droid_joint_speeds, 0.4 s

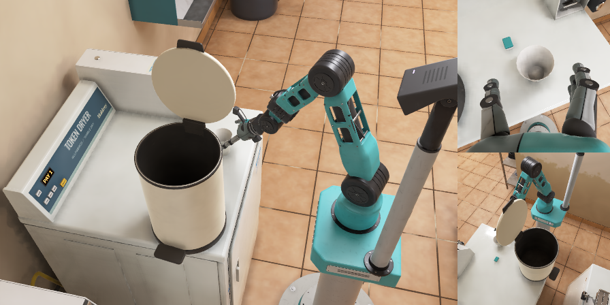R joints 20 20 134 -2 -19 88, 485 -163 108, 67 -22 -71, -31 -95 0, 106, tips 0 -64 122, 19 63 123, 0 63 123, -19 63 123. Camera 186 970 1311, 18 -65 -74, -97 -24 -3

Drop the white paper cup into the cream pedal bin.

[-0.01, 0.27, -0.15, 0.00, -0.12, 0.00, 0.00, 0.000, 0.000, 0.000, 0.000, 0.000, 0.000, 0.000, 0.000, 0.000, 0.000, 0.000, 0.000]
